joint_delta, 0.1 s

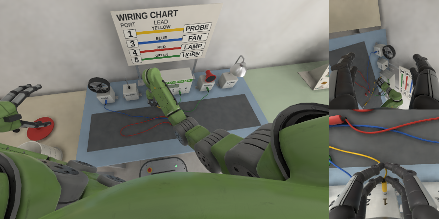R joints -23 19 11 75 131 133 65, 523 -9 49, 1 0 -100, 2 100 0, 0, tips 19 -6 147, 18 8 147, -18 9 147, -18 -11 147. L joints 63 -20 72 93 160 157 -108, 396 440 348, 70 -11 -71, 69 -15 71, 126, tips 18 74 147, 18 -74 147, -18 -74 147, -18 74 147. Torso joints 751. Base. Head -9 63. Camera 95 -7 775, 45 -7 -89, -15 -99 0

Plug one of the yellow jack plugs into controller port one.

Rt500504500i500494500m500496499r500502499 B500500500
